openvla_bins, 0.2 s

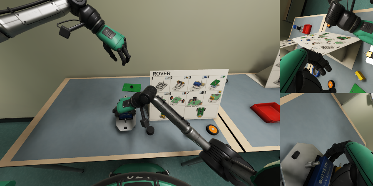R -78 117 516, -3 49 87, -100 3 -6, 66, tips 15 6 125, 24 87 125, 6 87 125, -10 42 56, -22 42 51. L -95 -153 437, 9 40 91, -90 -37 25, 34, tips 15 -23 124, 24 -71 125, 6 -71 125, -10 -40 66, -21 -39 59. Base. Head -2 42. Camera 1341, 0 -68 -73

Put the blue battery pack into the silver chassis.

128 130 129 128 128 128 136 128 128 128 128 128 128 128 128 128 128 128 128 128 128 128 128 128 128 128 128 128 90 128 128 128 128 128 128 128 128 128 128 128 128 128 128 128 128 128 128 128 128
